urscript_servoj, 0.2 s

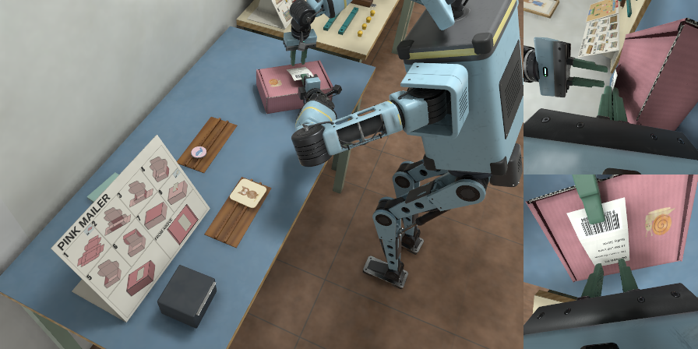R joints 129 -1 -118 64 -67 72 -76, 580 3 926, 4 -4 -100, 72 70 0, 28. L joints 96 48 -107 117 -48 -31 -152, 521 63 913, 68 -72 -14, -10 10 -99, 0. Torso joints 419. Base. Camera -68 1337 2041, 33 -55 -77, -86 -52 0
servoj([2.2544, -0.0127, -2.0670, 1.1129, -1.1710, 1.2634, -1.3323]) # right
rq_move(190) # right
servoj([1.6786, 0.8408, -1.8710, 2.0466, -0.8320, -0.5458, -2.6525]) # left
rq_move(255) # left
set_torso([0.419])
set_base([0.000, 0.000, 0.0000])

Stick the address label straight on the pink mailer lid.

servoj([2.2421, -0.0137, -2.0724, 1.1122, -1.1792, 1.2519, -1.3296]) # right
servoj([1.6550, 0.8449, -1.8655, 2.0399, -0.8636, -0.5449, -2.6393]) # left
